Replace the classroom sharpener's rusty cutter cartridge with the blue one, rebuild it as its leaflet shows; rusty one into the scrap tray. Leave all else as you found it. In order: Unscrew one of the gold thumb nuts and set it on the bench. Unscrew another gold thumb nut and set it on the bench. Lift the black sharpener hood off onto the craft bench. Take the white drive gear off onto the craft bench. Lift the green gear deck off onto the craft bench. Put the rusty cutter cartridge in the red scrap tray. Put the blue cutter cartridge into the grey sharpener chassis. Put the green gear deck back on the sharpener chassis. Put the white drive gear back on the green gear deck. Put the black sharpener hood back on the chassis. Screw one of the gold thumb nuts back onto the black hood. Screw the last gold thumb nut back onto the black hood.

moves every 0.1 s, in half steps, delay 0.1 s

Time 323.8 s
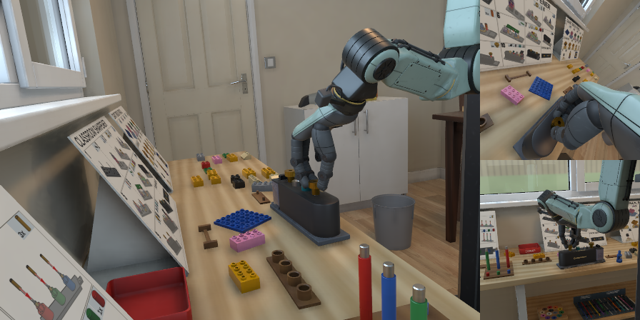C512 R533549430499600503444497583017t520539648i530575650m507574649r487550569e622502458

R501498501500464500500
R501498501500462500500r499501499
R501498501500462500500
R501498501499464501500
R501498501499464501500
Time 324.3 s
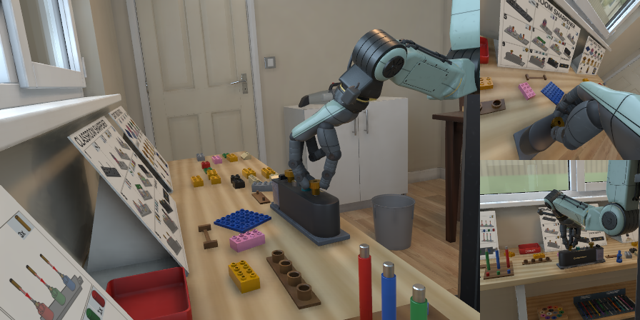C512 R533549430499600503419498559016t519539648i531574650m507574649r486551567e629503464

R501498501500464500500
R500498500500464500500
R500498500499464501500
R501498501499464501500
R501498501500464500500
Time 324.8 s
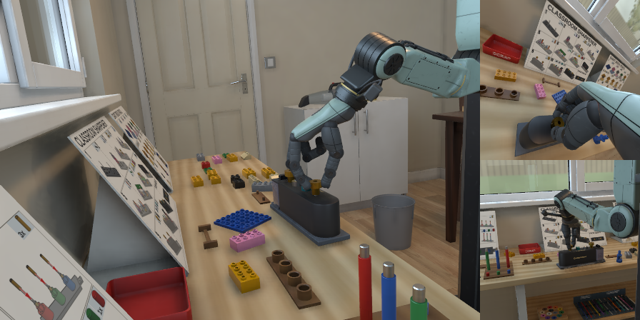C512 R533549430498600502404498527016t519539648i531574650m507574649r486551567e637503469

R500498500500464500500
R500496500499464501500
R500496500499464501500
R500498500500462500500
R500498500500462500500
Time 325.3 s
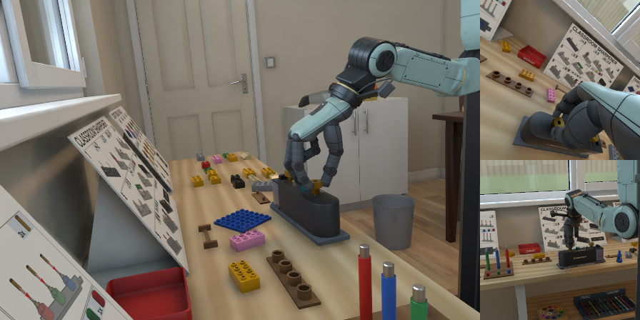C512 R533549430497600501400497493016t519539648i531574650m507574649r486551567e642502471

R499496501499464499500
R499496501499464499500
R500496500500464500500
R500496500500464500500
R500498500500464500500
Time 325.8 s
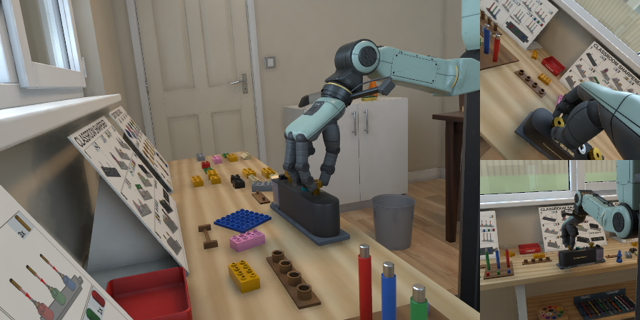C512 R533549430498600500409498458016t519539648i532574649m507574649r486551567e642503470

R500496500500464500500
R499496501500464500500
R499496501500462500500
R500496500500462500500
R500496500499464499500
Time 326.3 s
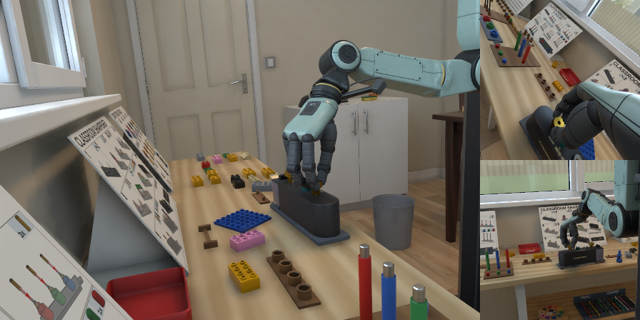C512 R533549431497600499429497429016t519539648i532574649m507574649r486551567e636503468

R499496501499464499500
R500496500500464500500
R500496500501464499500
R500496500501464499500
R500496500500464500500
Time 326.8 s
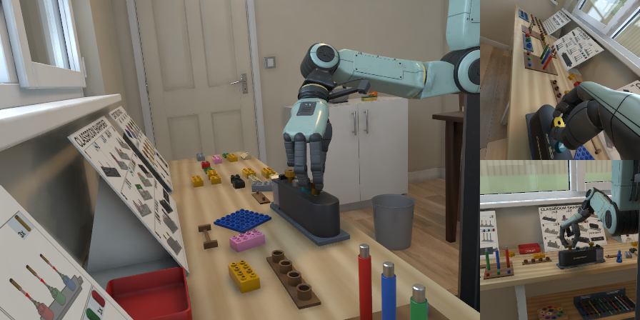C512 R533549431498600498458497409016t519539648i532574649m507574649r486551567e627503467

R500496500500464500500
R500496500500464497500
R500496500500464497500
R500496500500464500500
R500496500500464500500
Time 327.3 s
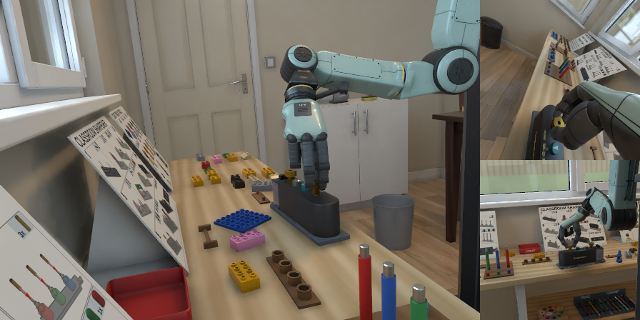C512 R533549431499600497492497400016t519539648i532574649m507574649r486551567e617501467

R500496500501462499500t504533486i496481493
R500496500501462499500
R500496500500464500500
R500496500500464500500
R500496500500466500500
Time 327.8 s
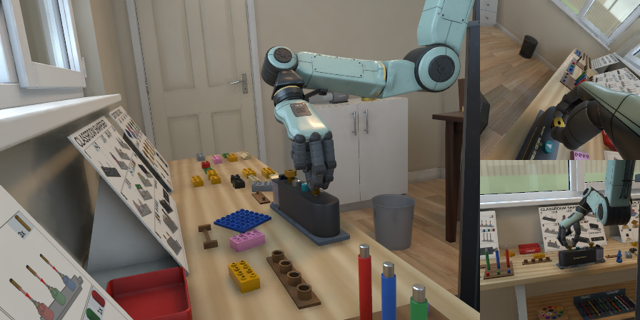C512 R533549431499600497527497404016t519539648i531574650m507574649r486551567e606499466

R500496500501474499500
R500496500501484499500
R500496500500492500500
hold
hold
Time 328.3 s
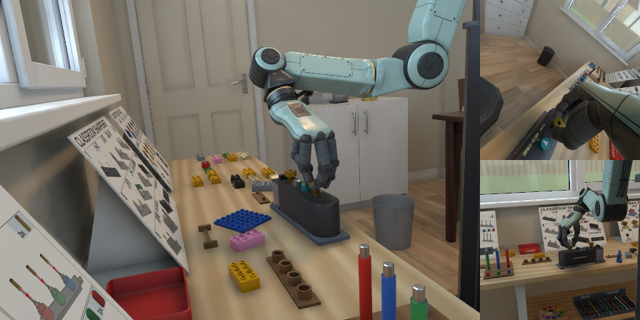C512 R533549431500600497546497412016t519539648i531574650m507574649r486551567e600497464

R500494500
R501492501
hold
R500492500
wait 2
R500496500t502517495i498490497m500492497
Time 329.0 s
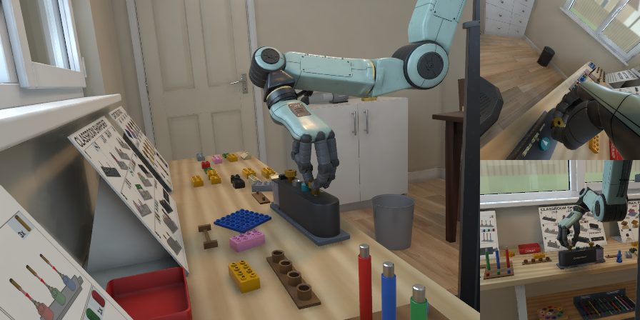C512 R533548431500600497546497411016t519539648i531574650m507574649r486551567e600497464

R500500500t500499500i500499500m500499500
Ri500501500m500501500
R501500501
Rt500500499i500501500m500501500
hold
Rt500495500i500504500m500505500r500500501
